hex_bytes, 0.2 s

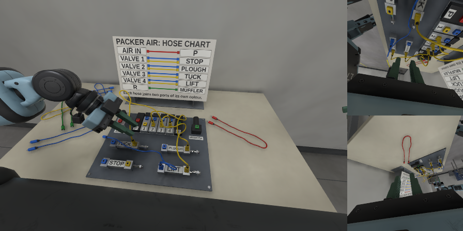R 551 270 238, -67 67 32, -43 0 -90, 25. L -140 326 219, 63 77 -9, 14 0 99, 25. Base. Head 5 50. Camera 522, 0 76 64, 100 0 0

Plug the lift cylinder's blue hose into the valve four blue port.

800800800800800800C5994F83D77E8329C1855C4A800800800800800
